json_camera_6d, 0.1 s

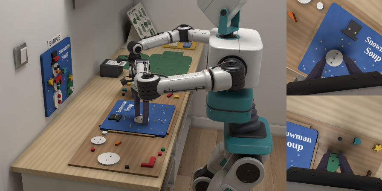R -46 -5 2202, -1 91 40, 7 -40 91, 34. L -9 107 1917, -1 92 40, -46 -36 81, 69. Base. Camera 1701, 1 -92 -40
{"right": {"position": [-0.046, -0.005, 2.202], "rotation": [-0.997, -0.040, 0.062, 0.073, -0.403, 0.912], "gripper": 0.034}, "left": {"position": [-0.009, 0.107, 1.917], "rotation": [-0.887, 0.178, -0.426, -0.462, -0.361, 0.810], "gripper": 0.069}, "base": [0.000, 0.000, 0.000]}

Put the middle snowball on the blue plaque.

{"right": {"position": [-0.046, -0.005, 2.202], "rotation": [-0.997, -0.040, 0.062, 0.073, -0.403, 0.912], "gripper": 0.000}, "left": {"position": [-0.009, 0.108, 1.918], "rotation": [-0.887, 0.178, -0.426, -0.462, -0.362, 0.810], "gripper": 0.084}, "base": [0.000, 0.000, 0.000]}
